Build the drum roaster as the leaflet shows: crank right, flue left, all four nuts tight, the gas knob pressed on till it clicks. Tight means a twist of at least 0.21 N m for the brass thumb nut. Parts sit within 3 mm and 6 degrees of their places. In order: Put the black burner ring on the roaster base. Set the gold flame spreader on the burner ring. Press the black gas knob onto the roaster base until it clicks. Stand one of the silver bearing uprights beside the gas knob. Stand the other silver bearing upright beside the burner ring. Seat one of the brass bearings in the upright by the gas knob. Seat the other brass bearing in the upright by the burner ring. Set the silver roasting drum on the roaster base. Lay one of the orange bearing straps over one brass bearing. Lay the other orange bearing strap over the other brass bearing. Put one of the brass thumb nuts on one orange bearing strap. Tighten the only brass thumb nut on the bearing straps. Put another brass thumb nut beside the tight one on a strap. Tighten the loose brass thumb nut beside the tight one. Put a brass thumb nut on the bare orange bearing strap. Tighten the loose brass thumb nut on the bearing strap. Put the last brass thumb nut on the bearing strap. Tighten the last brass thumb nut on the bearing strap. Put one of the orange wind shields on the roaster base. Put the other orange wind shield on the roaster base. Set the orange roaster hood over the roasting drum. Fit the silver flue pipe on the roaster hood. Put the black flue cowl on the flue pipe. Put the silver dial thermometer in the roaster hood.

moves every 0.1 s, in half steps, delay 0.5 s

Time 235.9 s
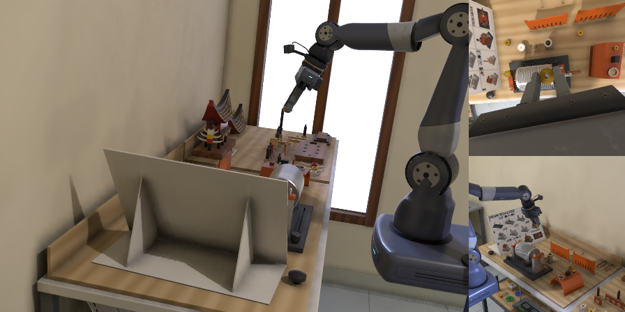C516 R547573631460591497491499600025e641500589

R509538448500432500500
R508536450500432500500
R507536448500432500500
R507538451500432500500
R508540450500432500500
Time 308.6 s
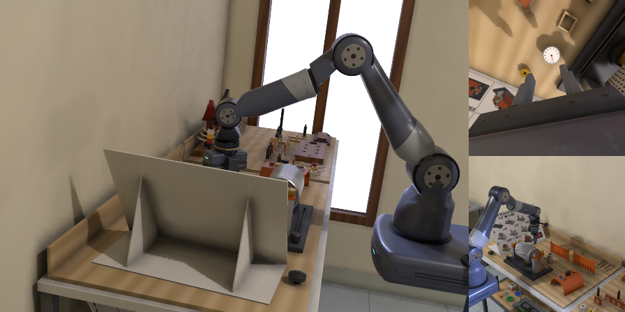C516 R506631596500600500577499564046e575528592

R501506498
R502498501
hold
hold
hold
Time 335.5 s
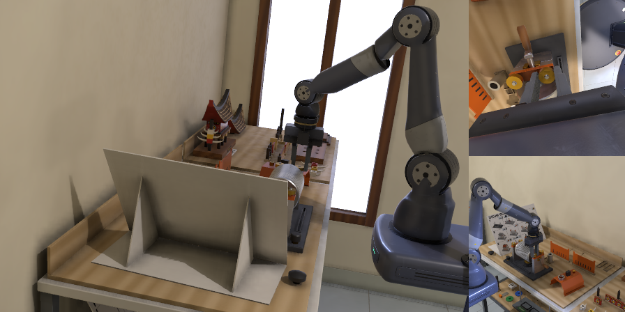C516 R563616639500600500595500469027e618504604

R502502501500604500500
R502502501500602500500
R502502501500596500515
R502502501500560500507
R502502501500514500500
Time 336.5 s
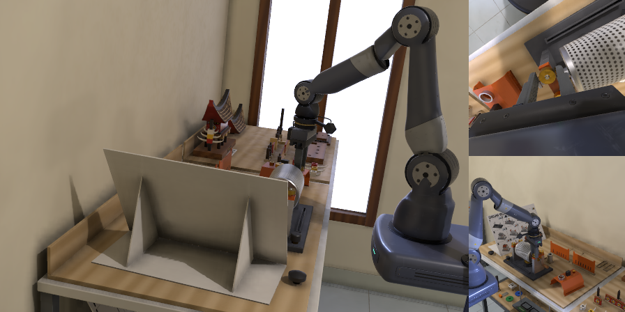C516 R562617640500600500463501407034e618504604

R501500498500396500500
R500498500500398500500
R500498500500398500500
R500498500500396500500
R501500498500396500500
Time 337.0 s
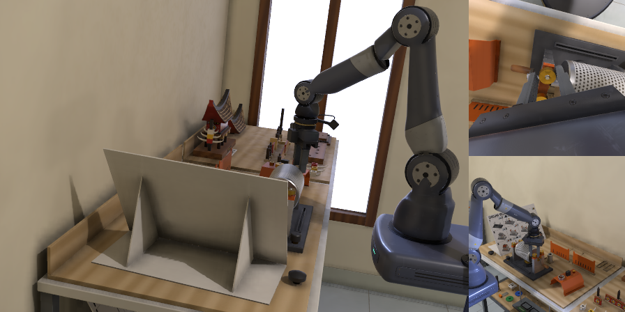C516 R562617640500600501550501413034e618504604

R501500498500396500500
R502500501500398500500
R502500501501398498500
R500500500501396498500
R500498500500398500500
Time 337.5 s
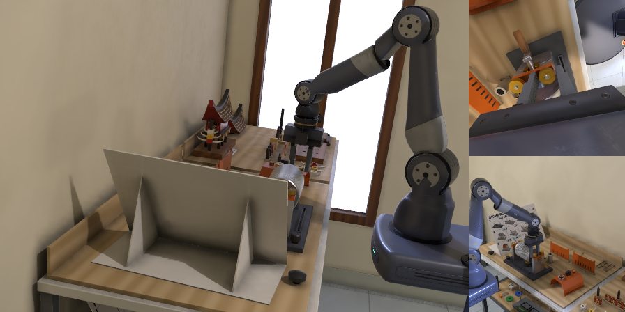C516 R563617639499600500600501493034e618504604

R500498500500396500500
R500500500500396500500
R502500501501398498500
R502500501501398498500
R500500500500398500500
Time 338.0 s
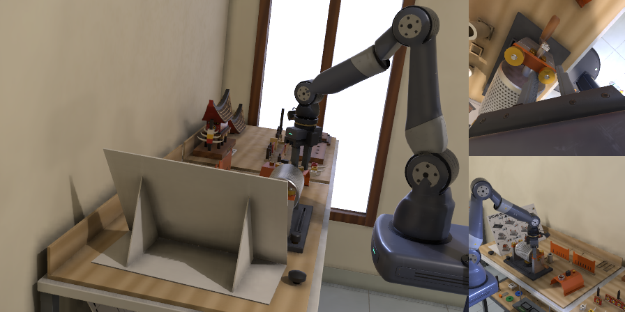C516 R563617640500600500562500579034e618504604

R502500501500396500500
R502500501500396500500
R503500500501396498500
R500500500501396498500
R500498500500396500500
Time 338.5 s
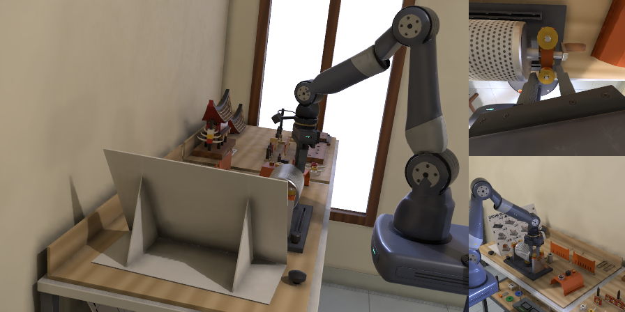C516 R563617640500600500469499595034e618504604

R502498501500398500500
R503500500500398500500
R501500498500404500487
R500500500500442500500
R500498500500480500500
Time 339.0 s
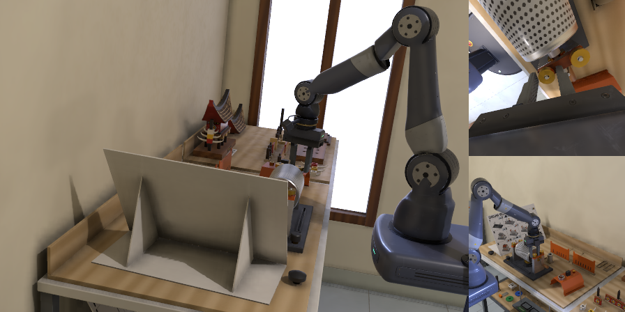C516 R562617640500600500403500525034e618504604

hold
hold
R502498501500502500494
hold
hold
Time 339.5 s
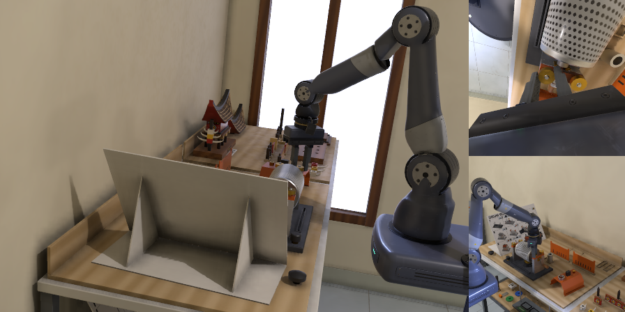C516 R562617640500600500408500461027e618504604

R502498501500514500490
R502498501500528500500
R502498501500532500500
R502498501500532500500
R502498501500532500500
R502496501500538500500
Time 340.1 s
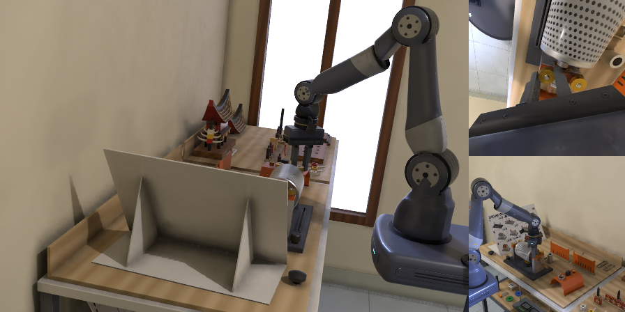C516 R562617640500600500407500463026e618504604

R502498501500560500500
R502498501500584500500
R502498501500596500500
R500498500500598500500
R500498500500596500500
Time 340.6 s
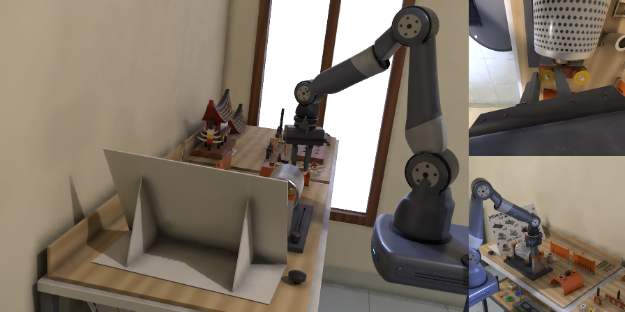C516 R562617640500600500400500493026e618504604

R500498500500596500500
R500498500500598500500
R500498500500598500500
R500498500500596500500
R497498500500596500500
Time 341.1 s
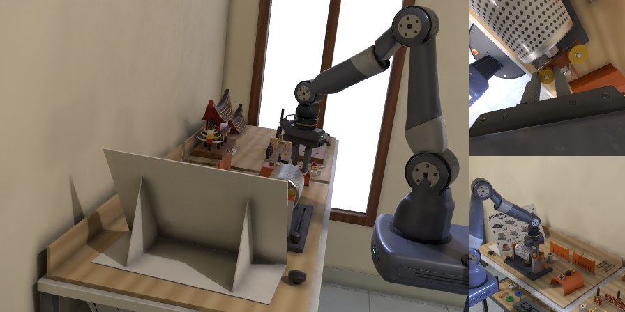C516 R563617640500600500427500568025e618504604

R497498500502598501500
R499498502500596503500
R499498502500582503500
R499498502502566501500
R499498502500560500500
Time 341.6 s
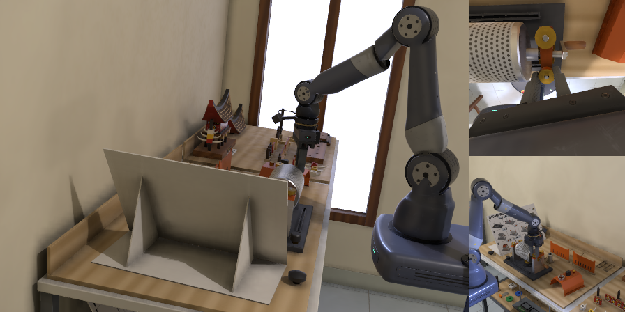C516 R563617640500600500510500599025e618504604

R499498502500560500500
R499498502502558501500
R497498503502558501500
R499498502502558501500
R500498503502558501500
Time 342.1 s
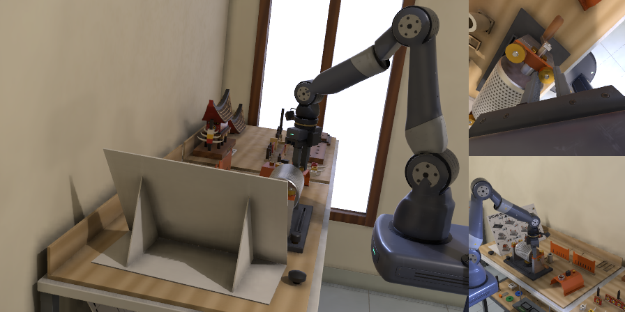C516 R563617639500600500577500564025e618504604

R500498503500560503500
R500498503499558502500
R502500501500488500500
hold
hold
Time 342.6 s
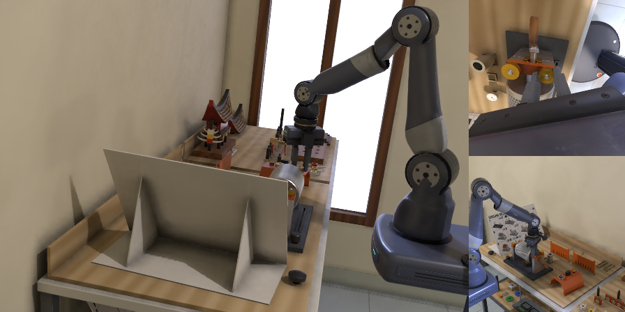C516 R563617639500600500599500514025e618504604

hold
hold
R501500498500508500500
R501500498500518500500
R501500498500526500500
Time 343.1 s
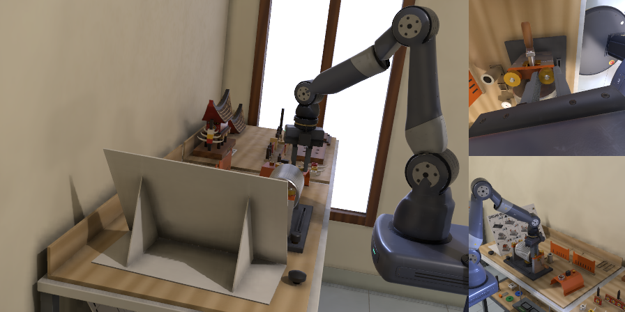C516 R563617639500600500600500502025e618504604

R501500498500526500500
R501500498500518500500
hold
hold
R502500501500504500514
R502500501500502500510
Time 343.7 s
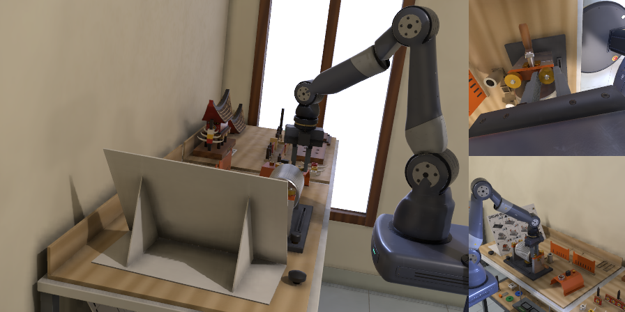C516 R563617639500600501599500490025e618504604

hold
hold
hold
hold
R501474498
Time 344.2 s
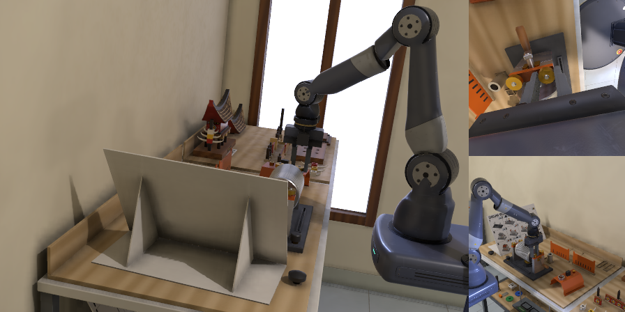C516 R563617639500600501599500484035e618504604

R497450497500500500486
R472440493500502500500
R445446485
R421472479
R408498476
R401510475497502500500
R402510474
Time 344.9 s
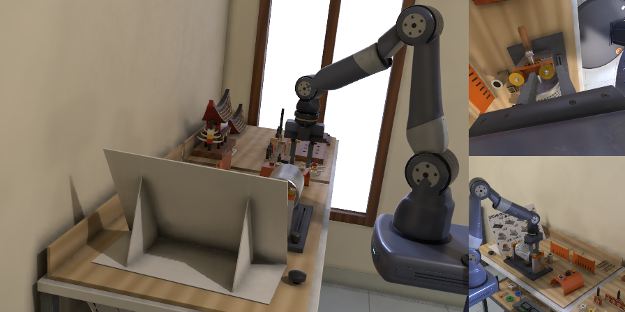C516 R562610639500600501599500484030e621503602

R401510475
R404510478
R404510478500502500500
R404510478
R403512476500502503500
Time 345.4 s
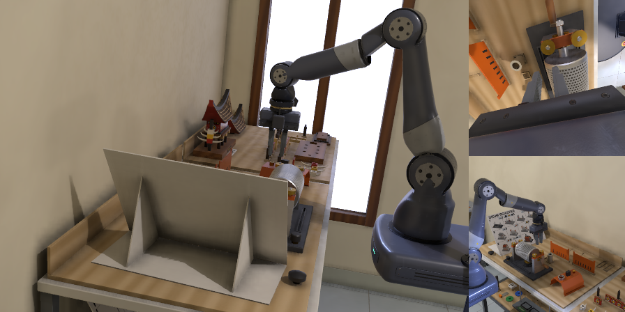C516 R538606633500600500599500483021e605509604

R405514476
R416522479
R429532482
R456542490499502502500
R483542496
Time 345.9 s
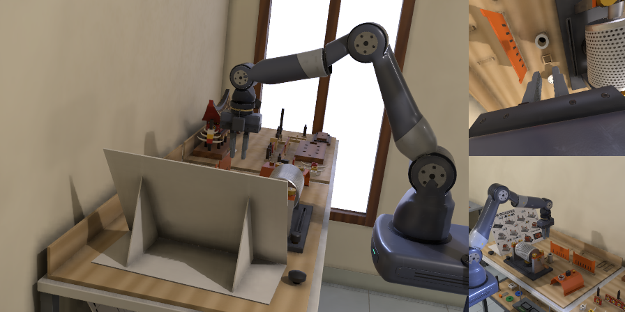C516 R511609626501600500598499482021e585521605

R497524500
hold
R503500500
hold
R502502501
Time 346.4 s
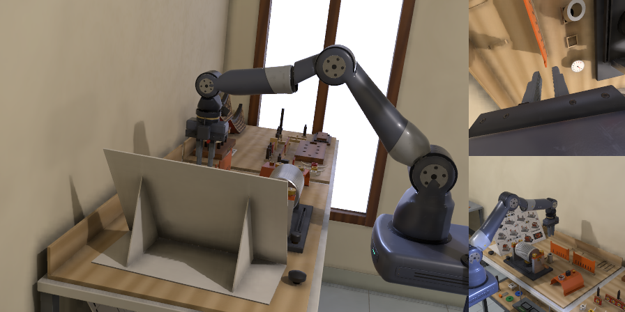C516 R492618622500600500598500480021e571534605

R502518501
R503536503
R504542501
R506538499
R504534501
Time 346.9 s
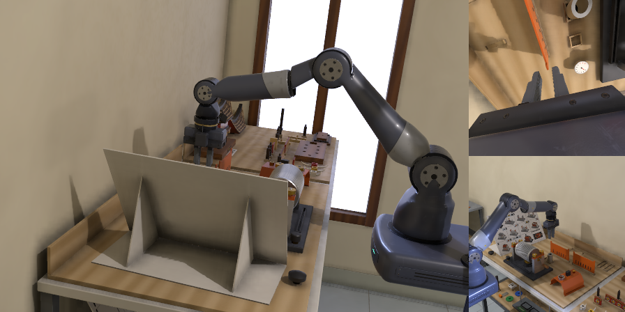C516 R492620622500600500598500480021e571535605

R504532501
R503520500
hold
hold
R502496501500500500478
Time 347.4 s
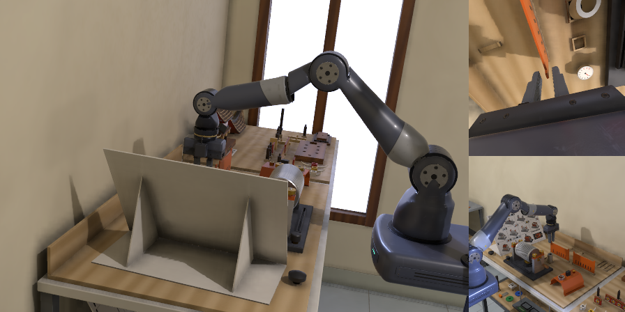C516 R493629622500600500598500480021e569538606

hold
hold
hold
hold
hold
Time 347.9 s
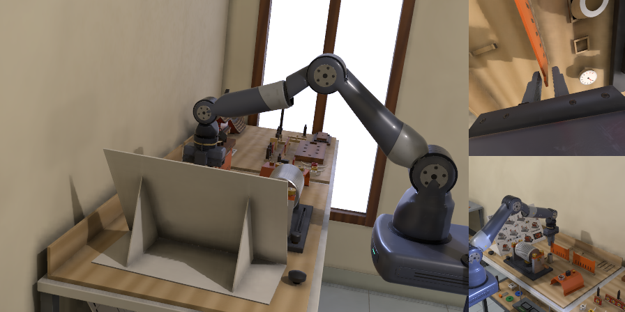C516 R493633622500600500598500480021e568539606

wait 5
R503498500
hold
hold
R503476500
R507452498
R515428494
R524418486503500500500
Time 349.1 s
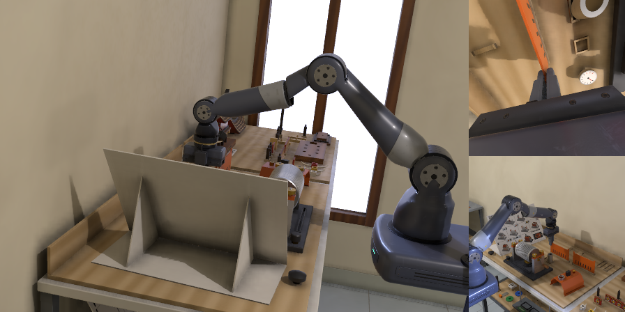C516 R493633622500600500598500481004e568538606

R549428473
R573450459
R588470451
R593484445
R595494441
R593500442
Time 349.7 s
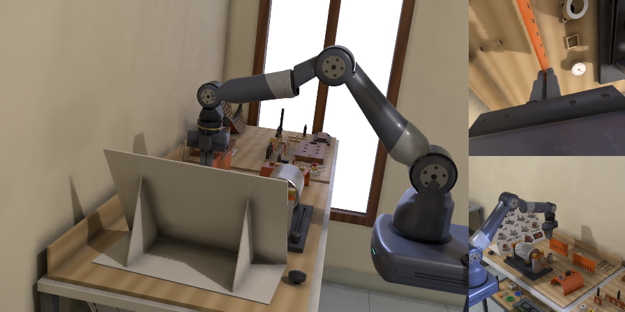C516 R497618619499600500598501481004e577528603

R577520455
R555540468
R532550483
R516546493
R507530498
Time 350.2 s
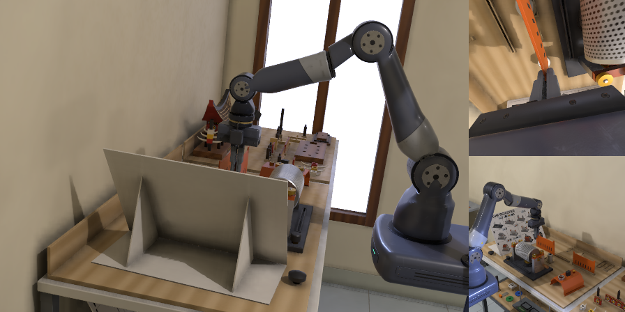C516 R521613605499600500598501480004e597512595

hold
hold
hold
hold
R500498500500498500500
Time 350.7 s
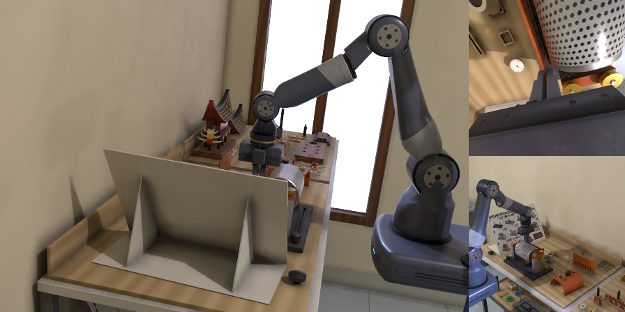C516 R531624598500600500598500481004e597511593

R501498498
R503500500
R503504500
R502506501
R502508501
R502510501
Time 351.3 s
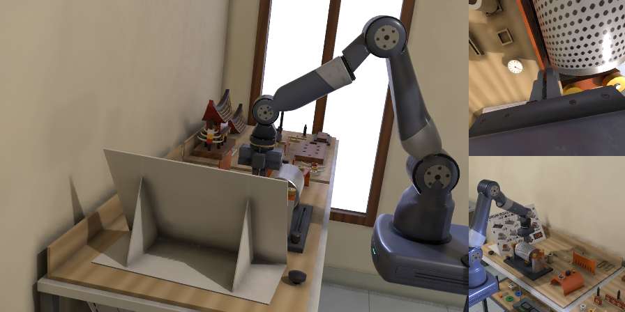C516 R531624598500600499598500481004e597511593

R503510500
R503508500
R503508500
R503506500
hold
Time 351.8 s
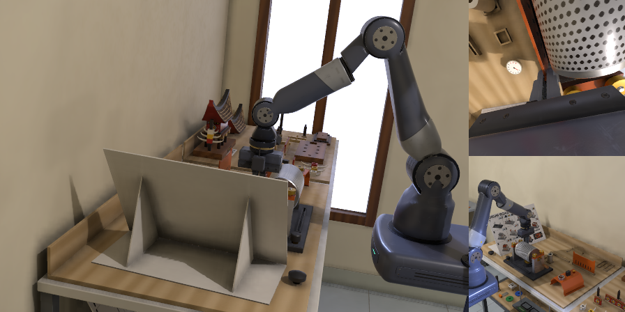C516 R531627598500600500598500481004e596512593

hold
R503500500498500499515
R503500500498500499506
hold
hold
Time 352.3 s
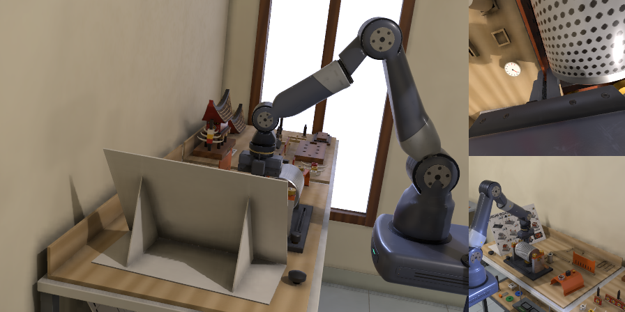C516 R531629598499600500598501481004e595513593

hold
hold
hold
R502472501
R503442500
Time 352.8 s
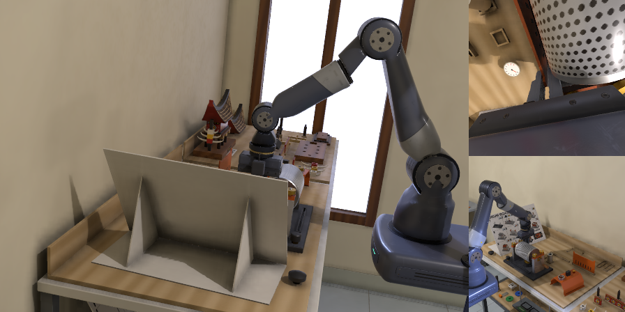C516 R532629597500600499598500481009e594513593

R503422500
R499418504
R490430528
R481452554500500500512
R473482579
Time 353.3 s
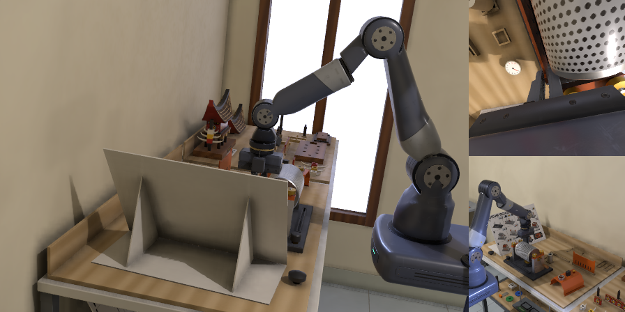C516 R532623597500600499598500481009e598511593

R466504597
R464512603
R464512600
R464512600
R466512597
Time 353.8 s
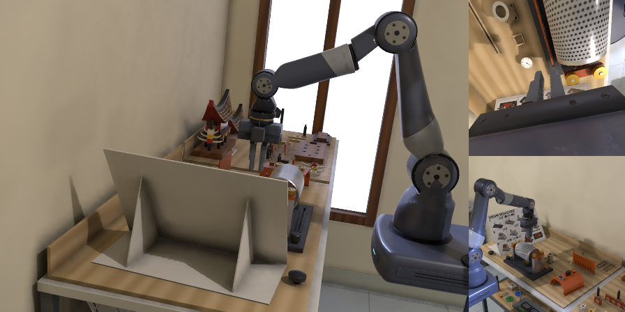C516 R528608608500600499598500481021e602509596

R468512598
R468512598
R466512597
R464512597502502501500
R464514597
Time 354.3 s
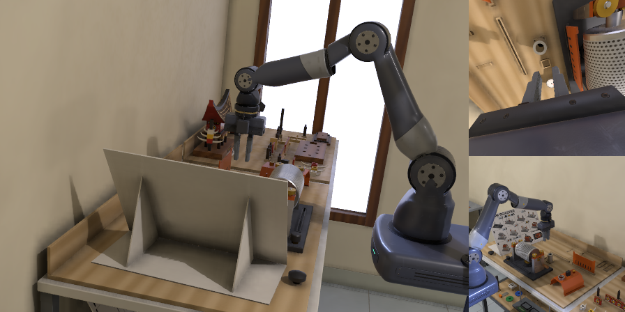C516 R518611636500600499598500481021e590518609

R466518594
R475526570
R485530543
R495520519
hold
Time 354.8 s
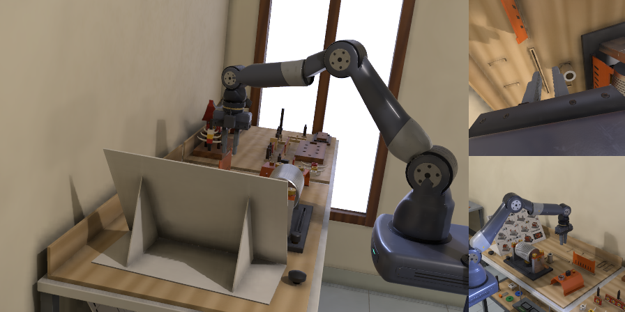C516 R508615663500600499598500481021e579534624

hold
R501498498
R500502500
R498518499
R497534497
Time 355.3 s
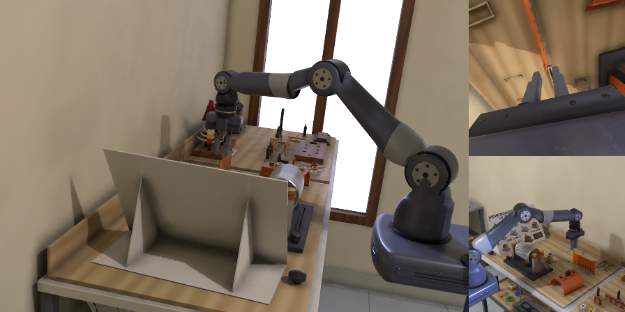C516 R504621674500600499598500481021e574544631

R497538497
R498534499
R500532500
R500530500
R502516501
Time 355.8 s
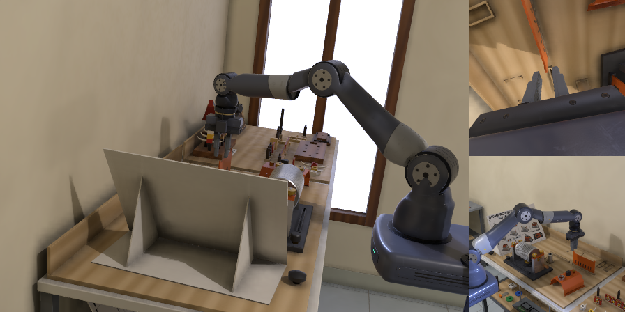C516 R503625674500600499598500481021e573546631

R502504501
hold
R501498498501502498478
R501498498
hold
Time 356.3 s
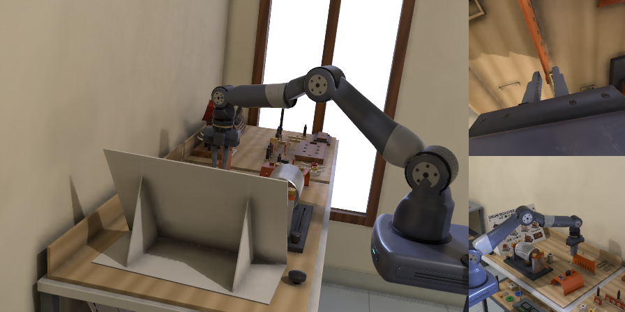C516 R503633674500600499598500481021e572549632

hold
hold
hold
hold
hold
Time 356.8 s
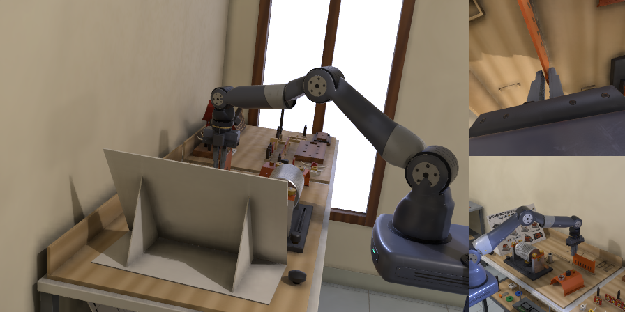C516 R502633674501600500598499480004e571550632

R501476498
R500450500500500503500
R500422500
R501406498
R509398489
R518398476
R532412459
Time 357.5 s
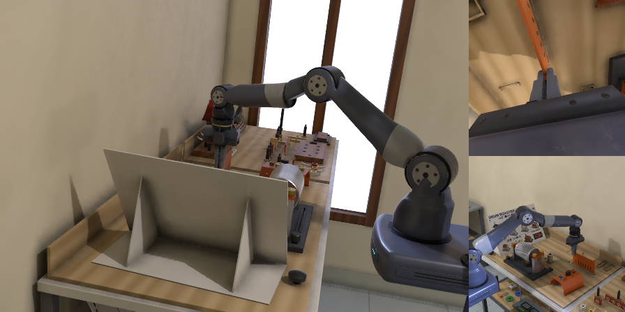C516 R502628674500600499598500480004e572548631

R546432442
R556452427
R561468421
R560474415
R562472413
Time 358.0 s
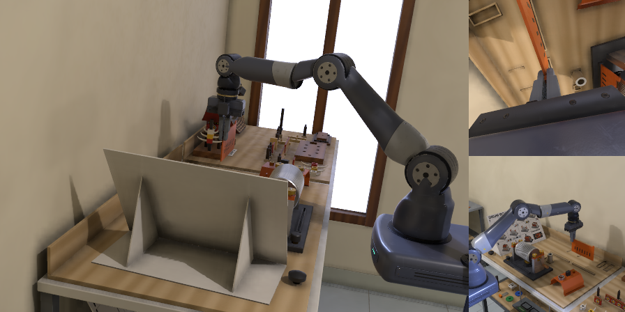C516 R506603669499600500598501480004e579535626

R563474415501498498500
R566476417
R566478414
R564478413
R564478413
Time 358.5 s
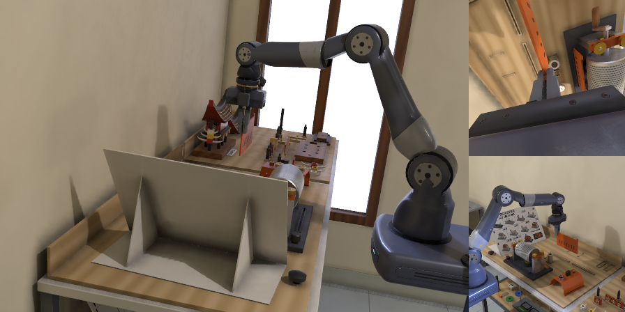C516 R522594646499600500598501480004e596515611

R564476413
R562476413
R563480415
R562488416
R559500419
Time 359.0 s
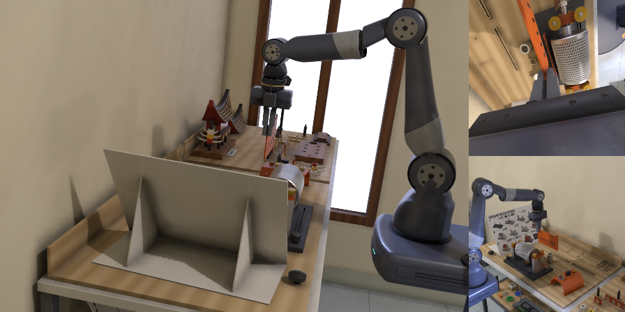C516 R539588623500600500598500480004e616504598

R550532430
R541566448
R523590472498500499500
R508602491
R503604500
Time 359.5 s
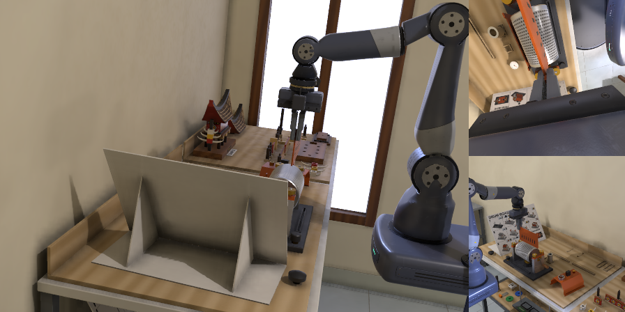C516 R556585599500600501598501481004e636500590

R504600501
R503584503
R502560501
R502530501
hold
